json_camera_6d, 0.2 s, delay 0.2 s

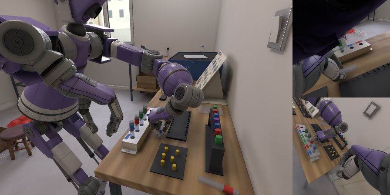R -106 71 385, 2 93 37, 98 -9 17, 19, tips 15 30 125, 21 64 125, 4 64 125, -12 64 122. L 58 127 662, 11 78 62, 95 10 -29, 5, tips 15 -31 124, 16 -58 126, 7 -44 74, -10 -40 66. Base. Camera 1190, -2 -93 -37
{"right": {"position": [-0.106, 0.071, 0.385], "rotation": [-0.190, -0.360, 0.913, 0.981, -0.092, 0.168], "gripper": 0.019, "thumb": [0.015, 0.030, 0.125], "index": [0.021, 0.064, 0.125], "middle": [0.004, 0.064, 0.125], "ring": [-0.012, 0.064, 0.122]}, "left": {"position": [0.058, 0.127, 0.662], "rotation": [0.290, -0.619, 0.730, 0.951, 0.098, -0.294], "gripper": 0.005, "thumb": [0.015, -0.031, 0.124], "index": [0.016, -0.058, 0.126], "middle": [0.007, -0.044, 0.074], "ring": [-0.010, -0.040, 0.066]}, "base": [0.000, 0.000, 0.000]}

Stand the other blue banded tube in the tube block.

{"right": {"position": [-0.106, 0.070, 0.386], "rotation": [-0.190, -0.359, 0.914, 0.981, -0.092, 0.168], "gripper": 0.019, "thumb": [0.015, 0.029, 0.125], "index": [0.021, 0.064, 0.125], "middle": [0.004, 0.064, 0.125], "ring": [-0.012, 0.064, 0.122]}, "left": {"position": [0.057, 0.093, 0.652], "rotation": [0.281, -0.400, 0.872, 0.958, 0.072, -0.276], "gripper": 0.000, "thumb": [0.017, -0.043, 0.121], "index": [0.018, -0.047, 0.122], "middle": [0.007, -0.044, 0.069], "ring": [-0.010, -0.040, 0.060]}, "base": [0.000, 0.000, 0.000]}
